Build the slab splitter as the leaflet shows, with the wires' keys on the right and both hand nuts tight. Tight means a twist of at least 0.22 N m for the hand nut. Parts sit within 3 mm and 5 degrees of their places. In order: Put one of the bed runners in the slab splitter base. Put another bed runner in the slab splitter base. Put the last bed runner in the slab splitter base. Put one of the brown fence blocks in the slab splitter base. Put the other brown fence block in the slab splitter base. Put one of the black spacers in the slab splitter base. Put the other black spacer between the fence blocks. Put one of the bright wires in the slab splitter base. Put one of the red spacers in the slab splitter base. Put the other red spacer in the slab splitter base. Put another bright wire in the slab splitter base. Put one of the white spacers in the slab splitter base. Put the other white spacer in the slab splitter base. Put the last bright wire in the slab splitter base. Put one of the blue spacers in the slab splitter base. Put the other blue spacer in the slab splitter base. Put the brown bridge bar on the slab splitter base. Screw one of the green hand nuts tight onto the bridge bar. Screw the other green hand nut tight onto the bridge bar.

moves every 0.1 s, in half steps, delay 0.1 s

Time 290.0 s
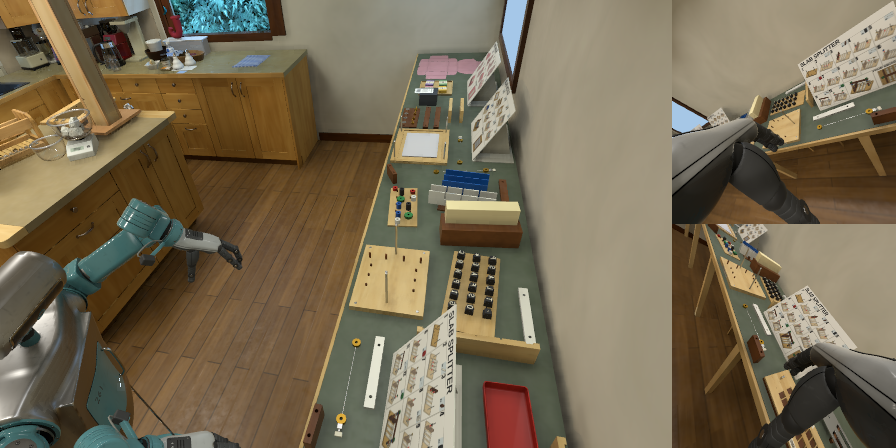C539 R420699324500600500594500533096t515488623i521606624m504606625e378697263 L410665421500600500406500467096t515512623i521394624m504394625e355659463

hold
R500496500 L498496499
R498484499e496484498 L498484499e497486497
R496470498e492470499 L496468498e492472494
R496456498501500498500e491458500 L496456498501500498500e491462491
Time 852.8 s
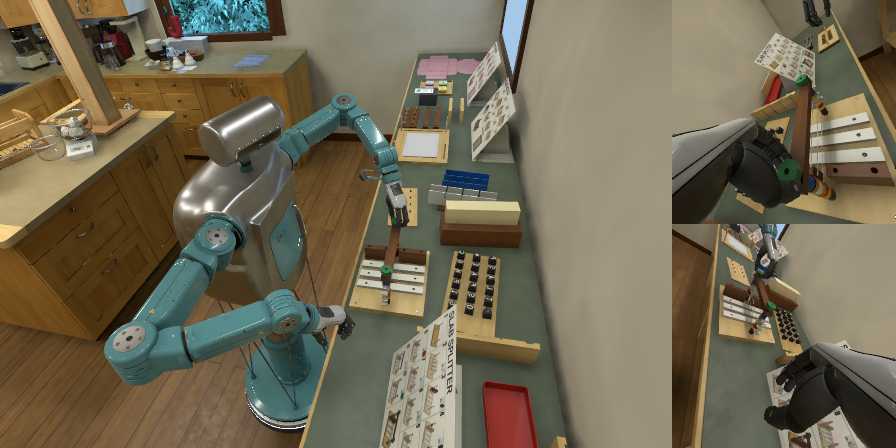C539 R480701394501600500586499550033t515523624i522570625m504571625e393651356 L533710513500600499463501593027t515474624i521432625m503433625e494642598

Lt500488497i500509498m501504499
hold
hold
hold
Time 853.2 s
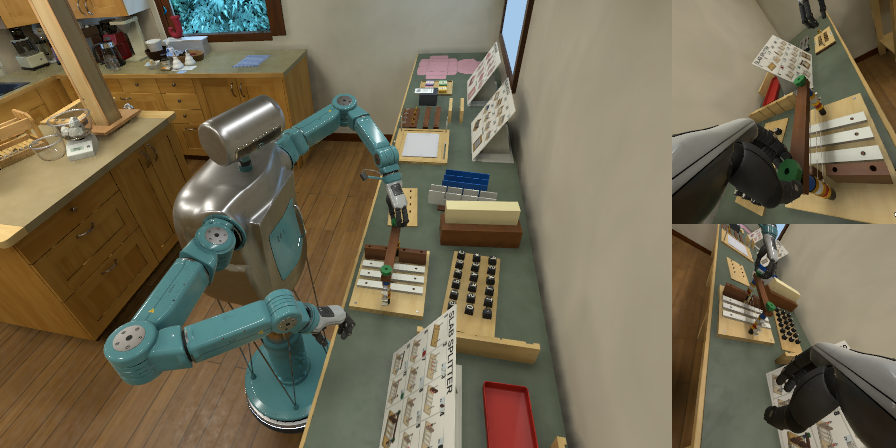C539 R480701394501600500587499550033t515523624i522570625m504571625e393650356 L533710513500600499464500593027t515475624i521432625m504433626e495643598

hold
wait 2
Re501500498 L499502502500532500500e505522498
L499502502500562500500e513532490
L499500502500576500500t501486497m500505498
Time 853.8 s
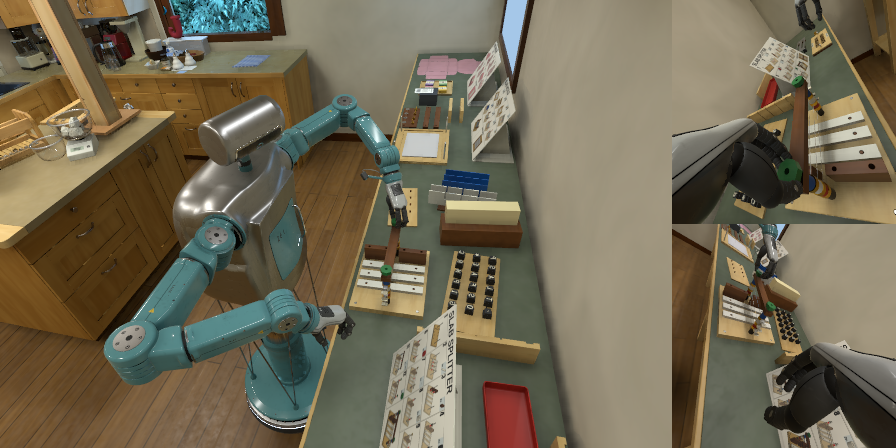C539 R480701394501600500587499550033t515523624i522570625m504571625e393650356 L533710513500600500472500596027t515475624i521432625m504433626e495644598

L499500502500580500500t501485496i499511497m500506498
L499500502500582500500t501483496i499512497
L500500500498582499500t501482495i500513496m501507497
L502500501498580499500e539506441
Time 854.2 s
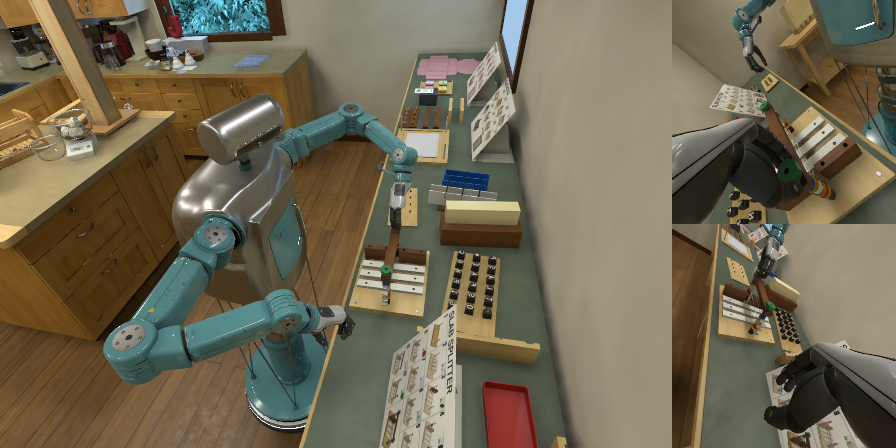C539 R480701394501600500587499550033t515523624i522570625m504571625e393650356 L533710513499600500528500596027t515474624i521432625m503433626e501650591

Re500498500 L502500501501576498500e536500439
L500500500501550498500t502484496i499511497m500506498e523500458
L499500502500520500500t502486497i499510498m500505499
Lt501485496i499510497m500505498
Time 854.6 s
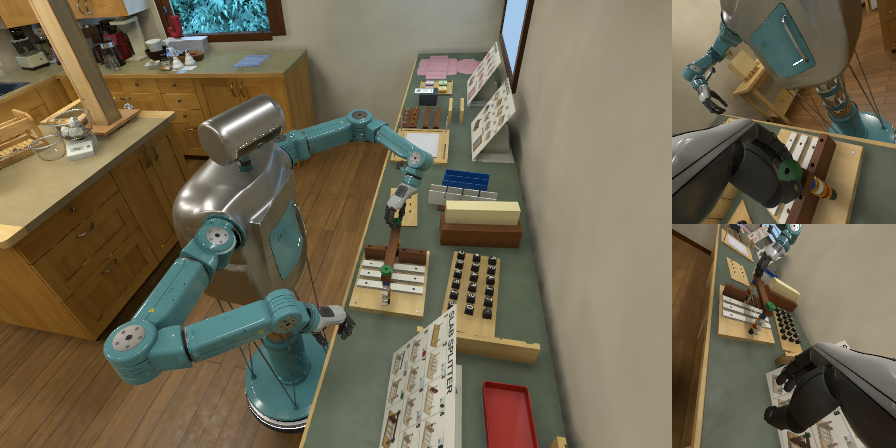C539 R480701394500600500587499550033t515523624i522570625m504571625e393650356 L533710513500600499571501570027t515474624i522432625m504433625e508651580

Lt501486496
Lt501484496i499512497m501506498
Lt501488497i499509498m501504499
hold
Lt501487497
Lt501488497
L500500500500502500500
L500500500500526500500t501487497m500505498
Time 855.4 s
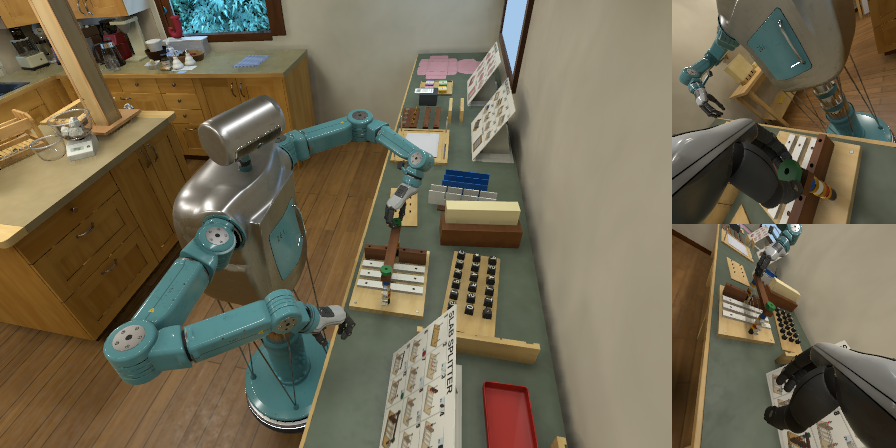C539 R480701394501600500587499550033t515523624i522570625m504571625e393650356 L533710513500600499572501569027t515475624i521432625m504433625e508651580

L500502500500558500500
L502502501501576498500t501488497
L502500501501580498500t501487497e523496434
L500500500500580500500t501485496i500511497m501505498e519492434
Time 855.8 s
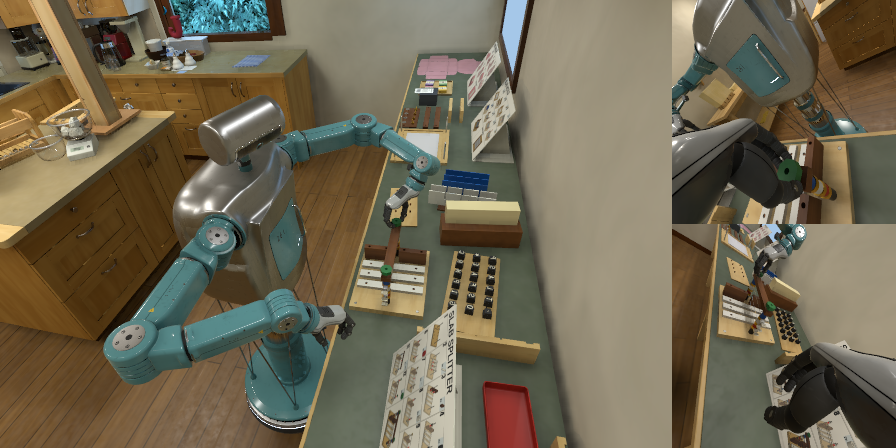C539 R480701394501600500587499550033t515523624i522570625m504571625e393650356 L533710513500600499592501540027t515475624i521432625m504433625e511652571

L502502501500580500500e514494438
L501502498500580500500t501488497i500509498m501504499
L500500500501578498500
L500500500501552498500t501486496i499510497m500505498
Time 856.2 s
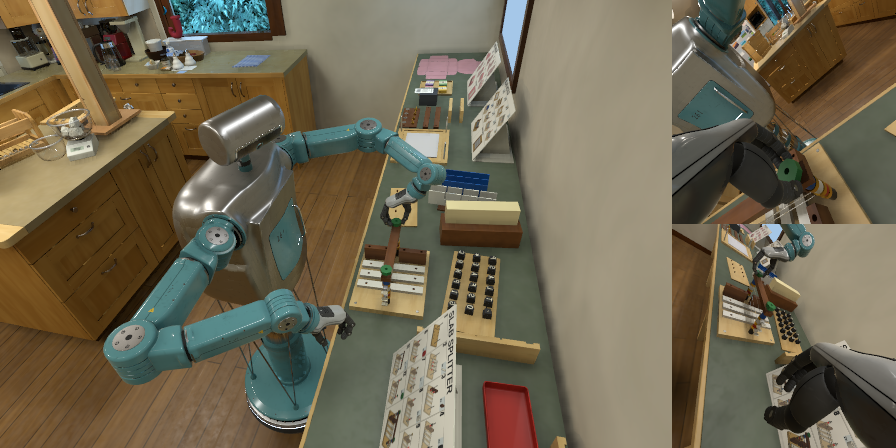C539 R480701394501600500587499550033t515523624i522570625m504571625e393650356 L533710513499600499598501482027t515475624i521432625m504433625e515651559

L500500500500522500500t501486497
Lt501488498i499509498m500504499
Lt501487497
hold
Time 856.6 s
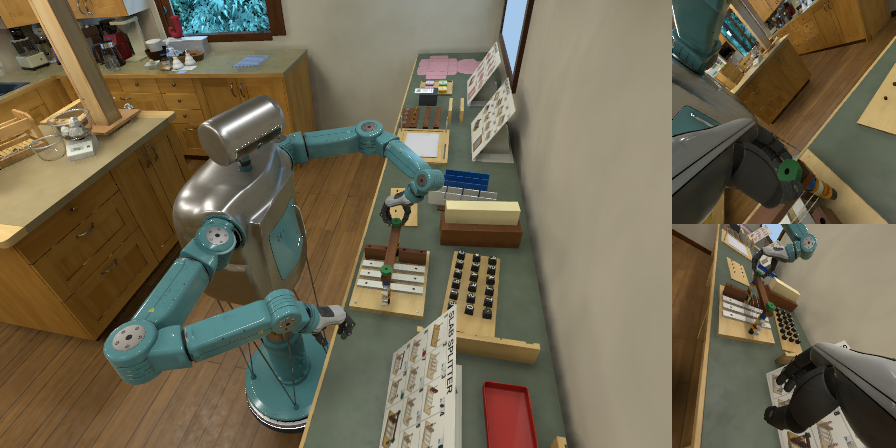C539 R480701394501600500587499550033t515523624i522570625m504571625e393650356 L533710513499600499591500459027t515475624i521432625m504433625e515651555

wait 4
Lt501489498i500508498
Lt500495499i500504499m500502499
Lt500501500i500499500m500499500
hold
Lt500501500i500498500m500498500
Lt500502500i500498500m500497500
Lt500504500i500496500m500496500
Lt500510500i500491500m500490500
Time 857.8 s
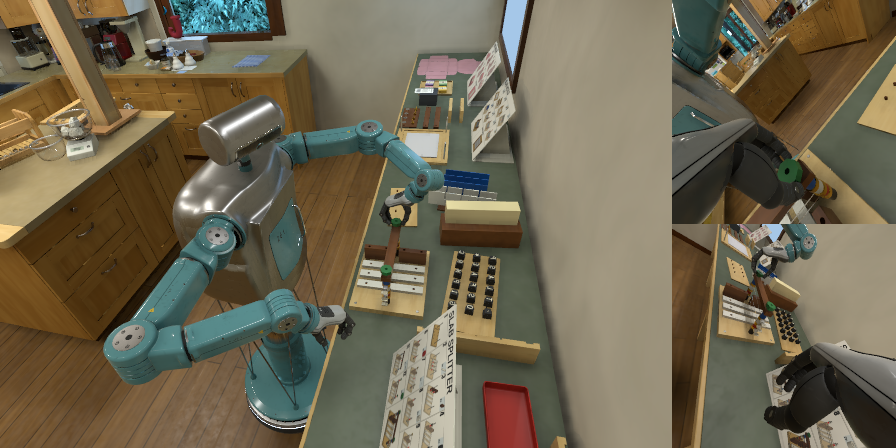C539 R480701394501600500587499550033t515523624i522570625m504571625e393650356 L533710513499600499591500459033t515477624i521429625m504430625e515651555

Lt500508500
hold
hold
hold
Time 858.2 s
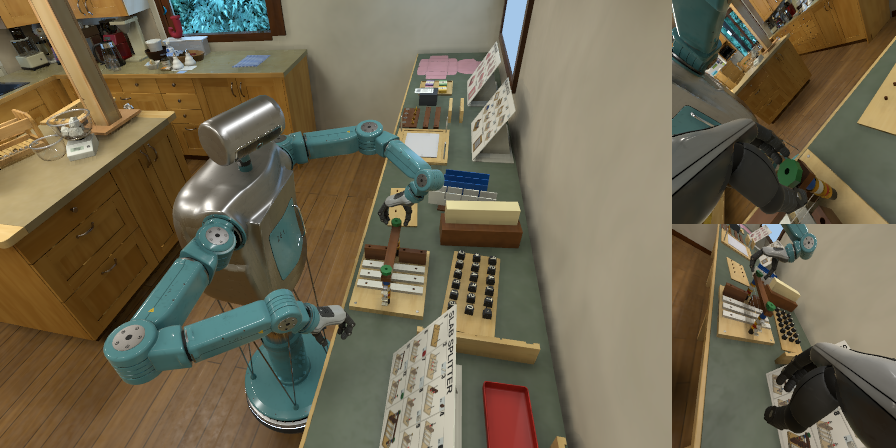C539 R480701394501600500587499550033t515523624i522570625m504571625e393650356 L533710513499600499591500459050t515486624i521421625m504421625e515651555

L500500500500498500500
L500500500500470500500
L500500500500428500500e494502539
L500500500500402500500e488500560
L499500502500394500500e484500576
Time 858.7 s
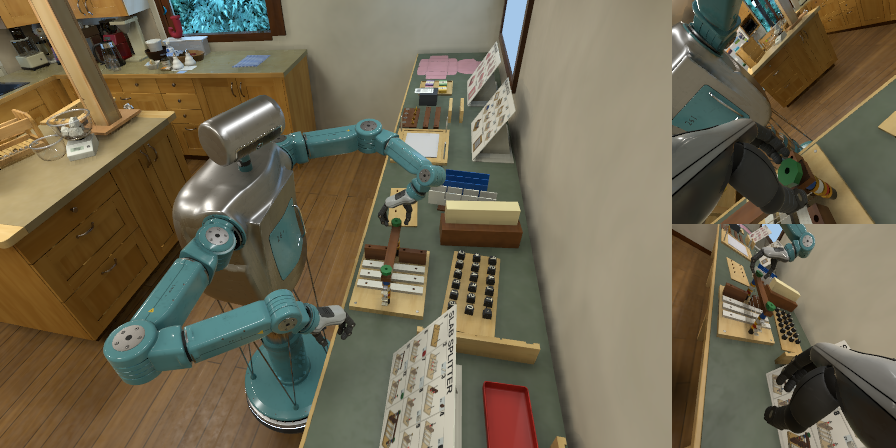C539 R480701394501600500587499550033t515523624i522570625m504571625e393650356 L533710513500600499600500492050t515486624i521421625m504421625e515651559

L500500500500394500500e475502585
L500500500499394502500e467500588
L498498499499394502500e459496591
L498500499500392500500e453492591
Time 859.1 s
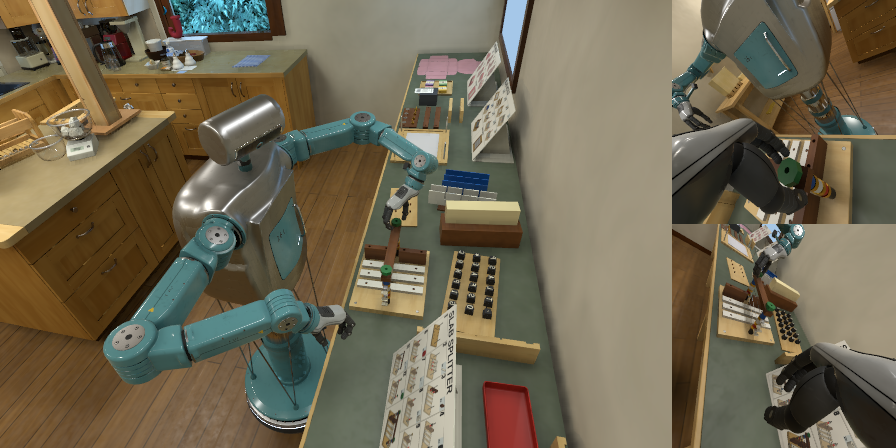C539 R480701394501600500587499550033t515523624i522570625m504571625e393650356 L533710513500600500577500564050t515486624i521421625m504421625e510651575

L500500500498392499500e449490585
L501498498498394499500e450482572
L498498499498404499500e458478554
Re500500500 L500500500498416499500e467472535
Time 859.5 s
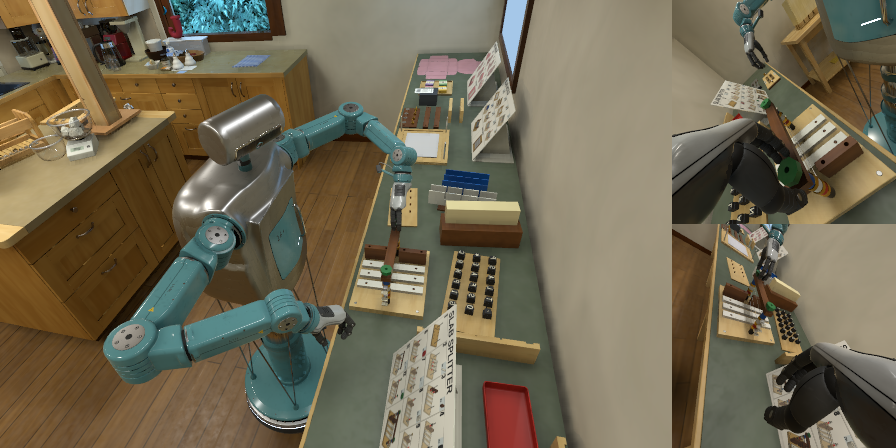C539 R480701394501600500587499550033t515523624i522570625m504571625e393650356 L533710513500600501509499600050t515486624i521421625m504421625e500648592

L501500498498422499500e477472523
L499498497497426501500e484468511
L496500498499430502500e492472503
L500500500500432500500
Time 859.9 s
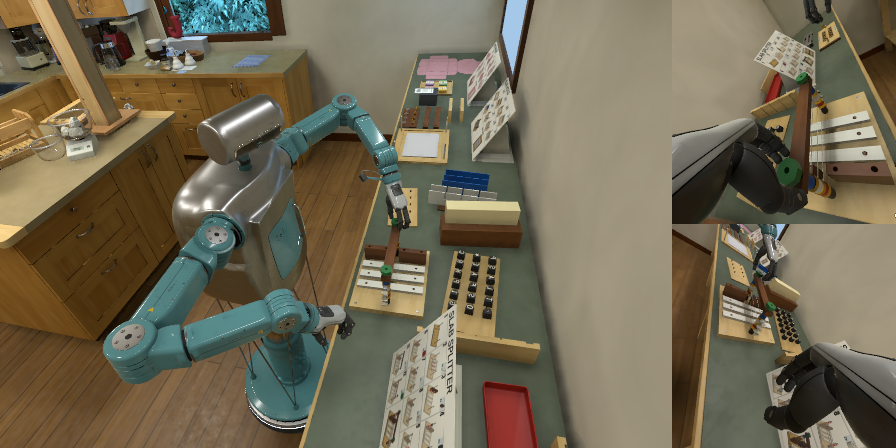C539 R480701394501600500587499550033t515523624i522570625m504571625e393650356 L533710513500600500455500589050t515486624i521421625m504421625e495642598

L501500498500426500500
L503498499500420500500
L503498499500412500500
L503500499500402500500e545494439
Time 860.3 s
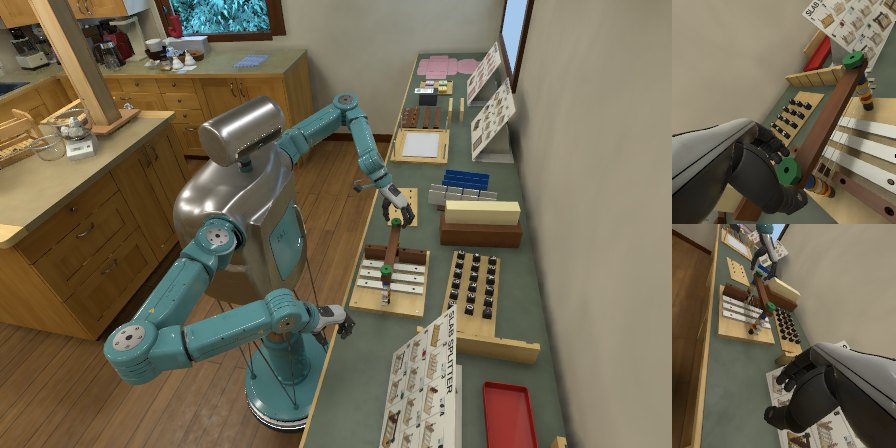C539 R480701394501600500587499550033t515523624i522570625m504571625e393651356 L533710513499600501415499552050t515486624i521421625m504421625e496641596

L503500499500396500500e552490423
L501500498501394498500e553492405
L501500498501394498500e548498401
L502500501502394501500e540504406
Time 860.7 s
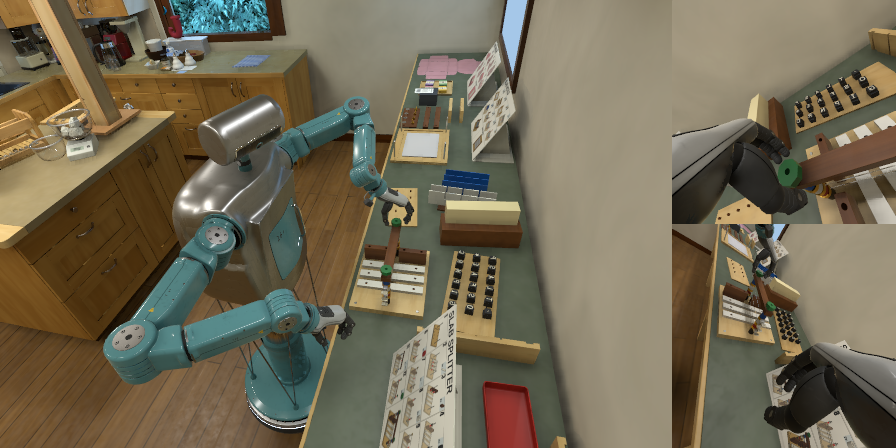C539 R480701394500600500587500550033t515523624i522570625m504571625e393650356 L533710513500600499402500480050t515486624i521421625m504421625e506640581

L500500500501392503500e531508411
L497502501501392503500e522492411
Re500502500 L498502499502410501500e510472423
L500500500502450501500e503476455
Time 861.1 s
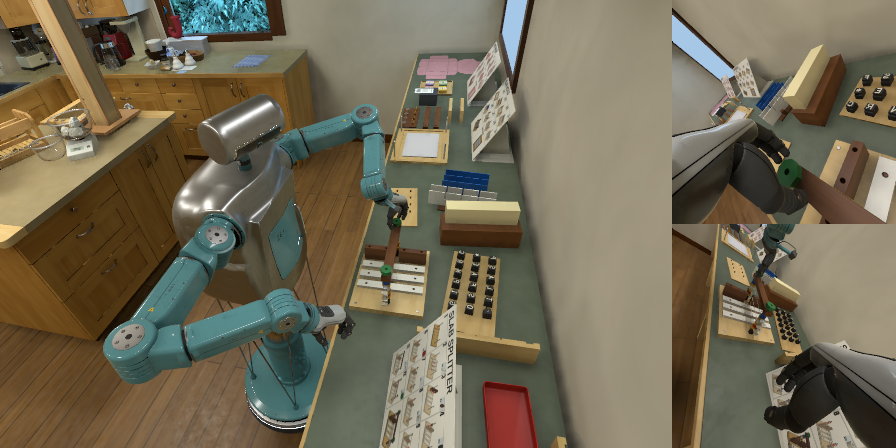C539 R480701394501600500587500550033t515523624i522570625m504571625e393650356 L533710513500600499444499417050t515486624i521421625m504421625e513640562

hold
hold
hold
hold
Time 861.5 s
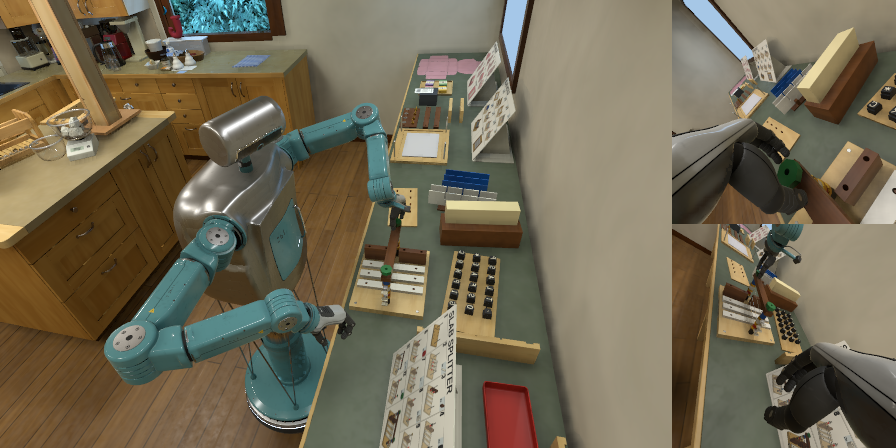C539 R480701394501600500587499550033t515523624i522570625m504571625e393651356 L534710513499600500456499410050t515486624i521421625m504421625e513637557

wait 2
L500500500
hold
L501500498500498500500t500495500i500504500m501504500
L499498497502494501500t500494500i500505500m501505500
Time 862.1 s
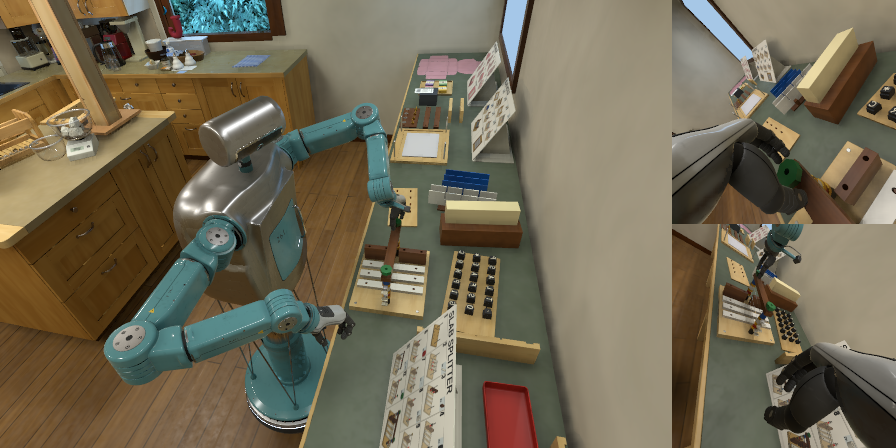C539 R480701394501600500587499550033t515523624i522570625m504571625e393651356 L534710513499600500455499410050t515486624i521421625m504421625e513637557

L499498497503490499500i500505500m500505500
Lt500496500m500501500
Lt500501500m500501500
Lt500501500
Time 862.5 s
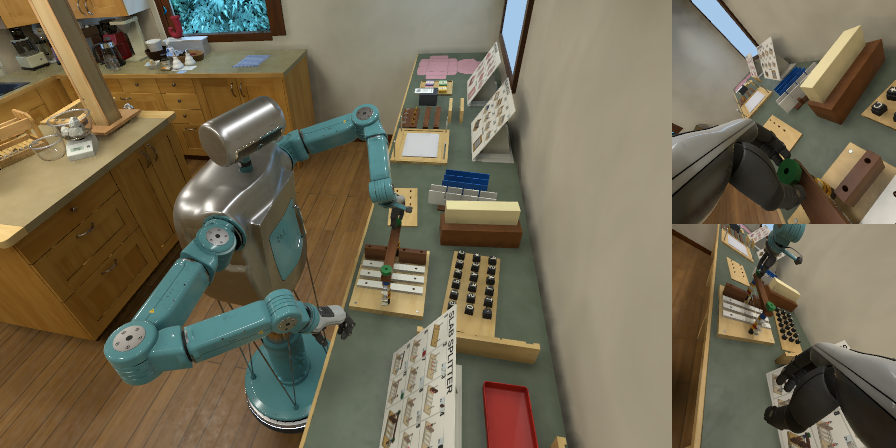C539 R480701394501600500587499550033t515523624i522570625m504571625e393651356 L533710512500600501460501408039t515480624i521426626m504426625e513637555

Lt500497500i500504500m500504500
Lt500495500i500505500m500505500
Li500505500m500505500
Lt500496500m500505500
Lt500496500i500500499m500500499
